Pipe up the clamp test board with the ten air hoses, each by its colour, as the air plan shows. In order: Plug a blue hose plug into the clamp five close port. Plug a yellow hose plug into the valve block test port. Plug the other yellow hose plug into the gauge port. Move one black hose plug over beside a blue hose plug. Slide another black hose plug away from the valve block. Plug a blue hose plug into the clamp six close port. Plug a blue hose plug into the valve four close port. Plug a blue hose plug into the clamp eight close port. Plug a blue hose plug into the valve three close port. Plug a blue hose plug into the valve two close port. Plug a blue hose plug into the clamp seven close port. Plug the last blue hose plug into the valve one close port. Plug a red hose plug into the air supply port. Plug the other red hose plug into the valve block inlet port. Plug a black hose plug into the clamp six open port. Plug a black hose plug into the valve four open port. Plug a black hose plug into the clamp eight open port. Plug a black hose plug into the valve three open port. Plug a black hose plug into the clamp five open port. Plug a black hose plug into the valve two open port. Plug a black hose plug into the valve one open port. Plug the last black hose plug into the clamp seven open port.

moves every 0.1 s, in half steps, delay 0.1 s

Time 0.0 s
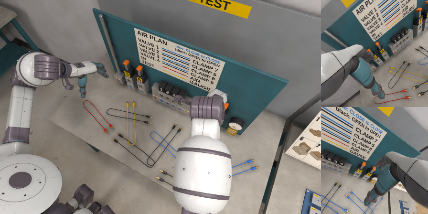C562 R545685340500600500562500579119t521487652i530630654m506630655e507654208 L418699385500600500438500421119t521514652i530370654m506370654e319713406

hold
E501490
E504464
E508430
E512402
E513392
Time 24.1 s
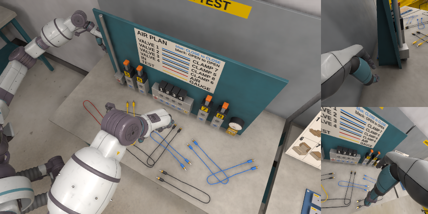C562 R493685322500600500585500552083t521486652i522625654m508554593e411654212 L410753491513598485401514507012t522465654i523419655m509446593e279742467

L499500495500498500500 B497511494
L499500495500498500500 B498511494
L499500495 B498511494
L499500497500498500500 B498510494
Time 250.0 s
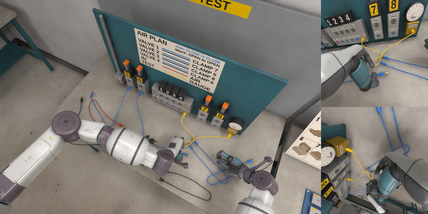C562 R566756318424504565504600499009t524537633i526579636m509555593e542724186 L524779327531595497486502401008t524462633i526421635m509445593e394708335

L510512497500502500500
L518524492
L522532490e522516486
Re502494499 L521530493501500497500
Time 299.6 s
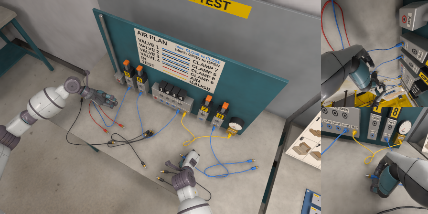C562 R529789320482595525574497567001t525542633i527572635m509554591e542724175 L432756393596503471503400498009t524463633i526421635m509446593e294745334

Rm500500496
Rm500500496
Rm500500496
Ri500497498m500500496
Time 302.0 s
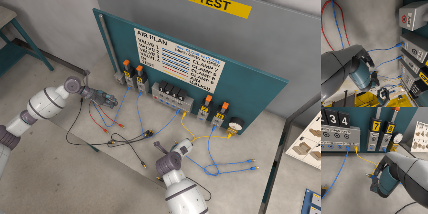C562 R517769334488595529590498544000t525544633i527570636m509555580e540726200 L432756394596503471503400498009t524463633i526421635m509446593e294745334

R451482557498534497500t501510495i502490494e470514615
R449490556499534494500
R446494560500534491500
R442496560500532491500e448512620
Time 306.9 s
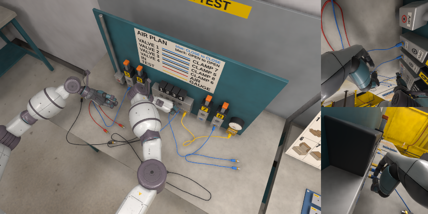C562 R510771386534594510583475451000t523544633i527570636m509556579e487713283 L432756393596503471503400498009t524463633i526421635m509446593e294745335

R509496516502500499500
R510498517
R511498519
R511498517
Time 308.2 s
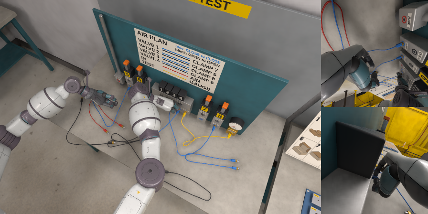C562 R511771388534593511583475451000t521545633i528570637m509556579e486713284 L432757394596503471503400498009t524463633i526421635m509446593e294745335

R498496497
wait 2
Rt504514493i503485491
Rt502505498i501495497
Rt500499500i500501500
hold
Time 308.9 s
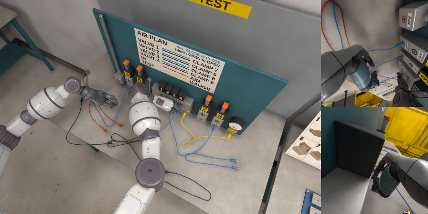C562 R511771388534593511583475451000t521544633i528570637m509556579e486712284 L432757394596503471503400498009t524463633i526421635m509446593e294745334

Rt500499500i500501500
Rt500499500i500501500
Rt500497500i500503500
Rt501493499i499508499m500499504
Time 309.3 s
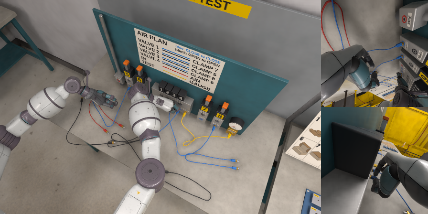C562 R511771388534593511583475450001t521542633i528572637m509556579e486712284 L432756393596503471503400498009t524463633i526421635m509446593e294745334

Rt502494500i499508499m500499508
Rt502497500i499505499m500498509
Rt502500500m500500508
Rt501501500m500500506
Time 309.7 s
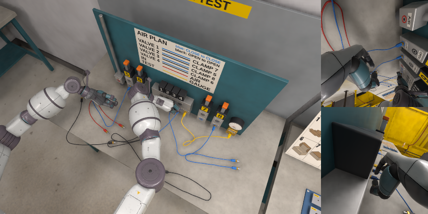C562 R511771388534593511583475450009t523537633i527579636m509554589e486712284 L432756393596503471503400498009t524463633i526421635m509446593e294745334

hold
hold
R494490497
R489478492
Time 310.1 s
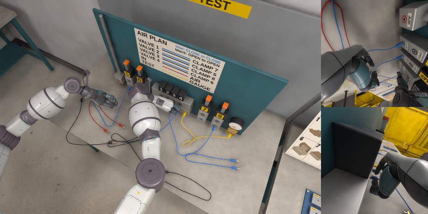C562 R511770387534593511583475450008t524538633i526579636m509554592e487712283 L432756394596503471503400498009t524463633i526421635m509446593e294745334

R482468485
R478466478m500500501
R475468471e528480484
R474472469e527462487
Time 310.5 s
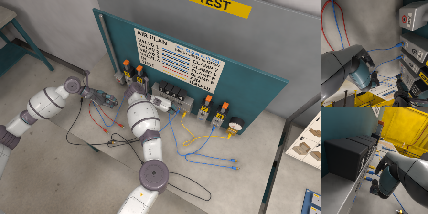C562 R506763383535593511583475450008t524538633i526579636m509554593e491709281 L432756393596503471503400498009t524463633i526421635m509446593e294745334

R484482479
hold
hold
R500502500
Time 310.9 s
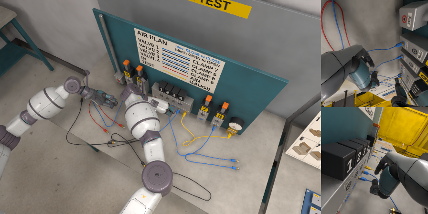C562 R504761381535593511583475450008t524538633i526579636m509554593e494705280 L431756393596503471503400498009t524463633i526421635m509446593e294745334

hold
R498498497501500502500
R492492490502502508500e512486493
R483488482506504515500e524478485
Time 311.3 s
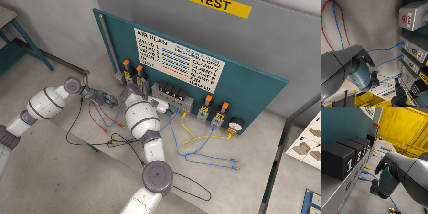C562 R503761380533594511583477450008t524538633i526579636m509554593e495704279 L432756394596503471503400498009t524463633i526421635m509446593e294745334

R476482470510506522500e540474473
R470478462514508529500e549480464
R470478462513510532500e549480461
R469476469513510532500e544476464
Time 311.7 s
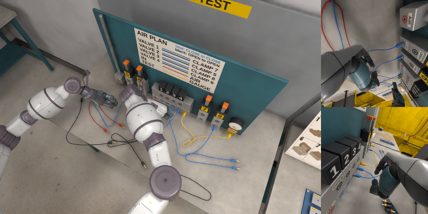C562 R497757374517597519583496444008t524538633i526579636m509554593e504700273 L432756394596503471503400498009t524463633i526421635m509446593e294745335

R472486474513508532500e541476463 Le500500500
R476488481516506532500e540478462
R484490484516502532500
R486500483516498532500
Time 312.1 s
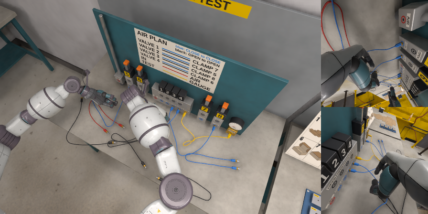C562 R491754370498596529579520442008t524538633i526579636m509554593e512696265 L431756394596503471503400498009t524463633i526421635m509446593e294745335

R488500486517496531500e545520450
R487498489517496531500
R488498491517498531500
R488500491517498531500
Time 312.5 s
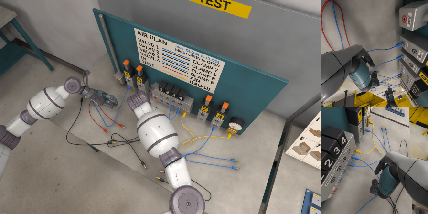C562 R488754368478589540574543447008t524538633i526579636m509554593e520701255 L432756393596503471503400498009t524463633i526421635m509446593e294745335

R488502491519496531500
R488504491519496531500
R489502492519496531500
R490500494519496531500
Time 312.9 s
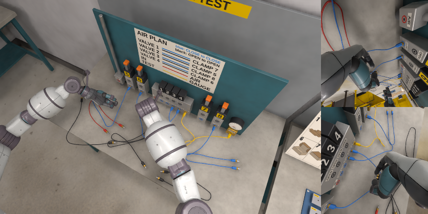C562 R484753366459576551564563456008t524538633i526579636m509554593e526708245 L432756393596503471503400498009t524463633i526421635m509446593e294745335

R490502494519496531500
R488504495520496532500
R489504497520496532500
R492504498519498531500
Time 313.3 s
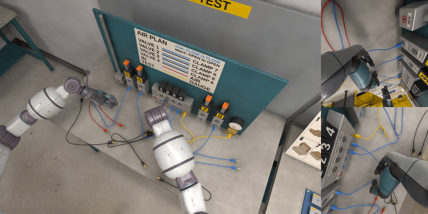C562 R481753366444558559549581467008t524538633i526579636m509554593e530717236 L432756393596503471503400498009t524463633i526421635m509446593e294745335

R492504498519498531500
R490506499519496531500
R490508499519496531500
R491508500519496531500
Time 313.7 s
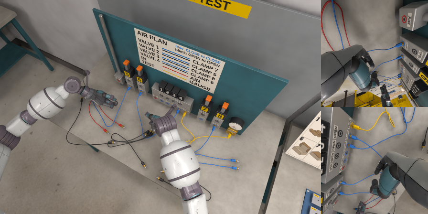C562 R479753366433538564532592479008t524538633i526579636m509554593e532726228 L432756393596503471503400498009t524463633i526421635m509446593e294745335

R491508500519496531500
R492508502519498531500
R495506503517498527500
R495504503515498524500
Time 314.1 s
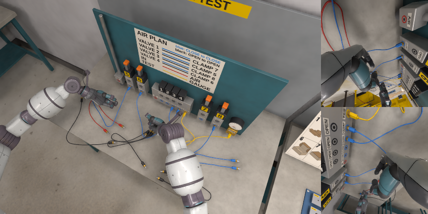C562 R477753366426516566513599491008t524538633i526579636m509554593e531735221 L432756393596503471503400498009t524463633i526421635m509446593e294745335

R495502503512498518500
R497504504510500513500
R499504503507500508500
R500502500502500503500
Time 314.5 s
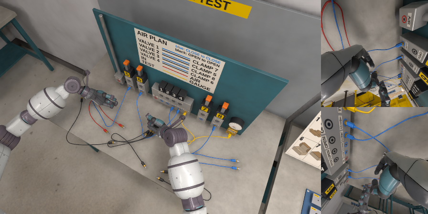C562 R476753367425504566503600498008t524538633i526579636m509554593e530741219 L432756394596503471503400498009t524463633i526421635m509446593e294745335

hold
hold
hold
L498500501 B500499500
L497500502 B500498500
